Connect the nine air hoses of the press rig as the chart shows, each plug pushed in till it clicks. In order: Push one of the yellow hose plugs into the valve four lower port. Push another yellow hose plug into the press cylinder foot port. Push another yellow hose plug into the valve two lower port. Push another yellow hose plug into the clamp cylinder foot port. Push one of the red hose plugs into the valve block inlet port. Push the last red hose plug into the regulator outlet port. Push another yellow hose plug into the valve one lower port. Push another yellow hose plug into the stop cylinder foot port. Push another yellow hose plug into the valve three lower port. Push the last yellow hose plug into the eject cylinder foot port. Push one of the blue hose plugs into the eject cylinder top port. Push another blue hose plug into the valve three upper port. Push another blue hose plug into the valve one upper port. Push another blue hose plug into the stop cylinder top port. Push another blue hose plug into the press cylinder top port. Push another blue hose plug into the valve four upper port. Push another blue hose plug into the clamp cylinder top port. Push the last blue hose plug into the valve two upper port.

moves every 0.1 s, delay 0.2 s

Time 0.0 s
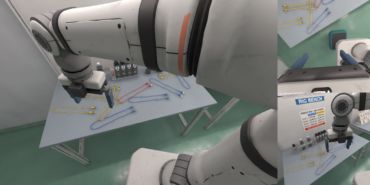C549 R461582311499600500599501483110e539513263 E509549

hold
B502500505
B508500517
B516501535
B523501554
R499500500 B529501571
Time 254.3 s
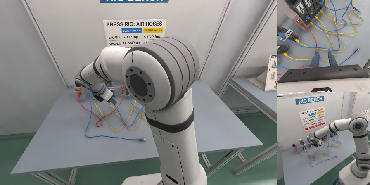C539 R466617368528591531571502429029e509521292 E494540

R529515471499518499500
R529518471499518500500
R529521470500518500500
R528523471500518500500
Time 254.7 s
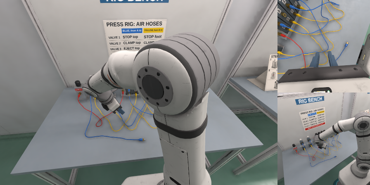C539 R479623356536591521548501413029e513520289 E494540

R528525472499518500500
R528530474499517500500
R527533477500516500500
R522530482500513500500
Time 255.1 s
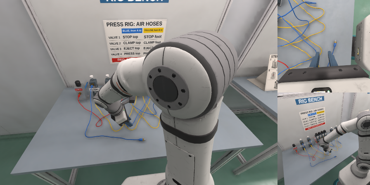C539 R491634343540591511523501403029e515519288 E494540

R517524486500510500500
R511518490500507500500
R506512493500504500500
R503506496499502500500
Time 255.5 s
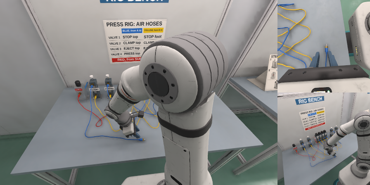C539 R499645336542591504506501400029e513520291 E494540

hold
hold
hold
hold
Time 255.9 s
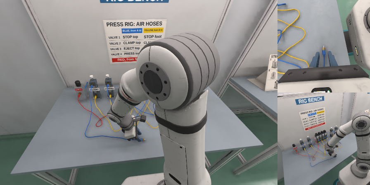C539 R501649334542591502502501400029e512521293 E494540

R501503501
R502506501
R502510500500501500500
R503512499501502500500
R503511499
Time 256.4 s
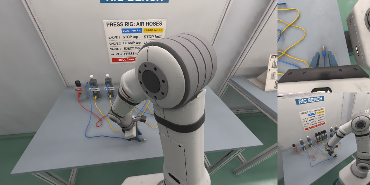C539 R501650335542591502502501400029e511521294 E494540

R503508499500501500500
R502506499
R502504500
hold
